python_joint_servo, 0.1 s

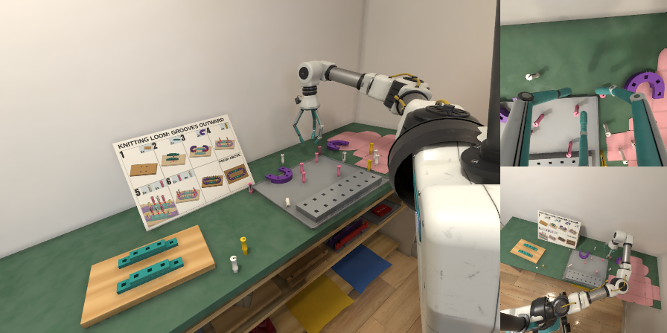R joints 109 89 -83 68 -96 105 -51, 443 -689 890, -2 0 -100, -88 -48 1, 56, tips 0 -34 199, 30 17 200, -29 17 200. Torso joints 207. Base. Camera 159 288 1271, 48 -76 -44, -87 -49 -11
arm.servo_j([1.910, 1.560, -1.453, 1.190, -1.679, 1.831, -0.889])
arm.gripper.move(0.056)
arm.move_thumb(0.000, -0.034, 0.199)
arm.move_index(0.030, 0.017, 0.200)
arm.move_middle(-0.029, 0.017, 0.200)
torso.move(0.207)
base.move(0.000, 0.000, 0.000)

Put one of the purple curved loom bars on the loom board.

arm.servo_j([1.909, 1.549, -1.412, 0.964, -1.764, 1.823, -1.122])
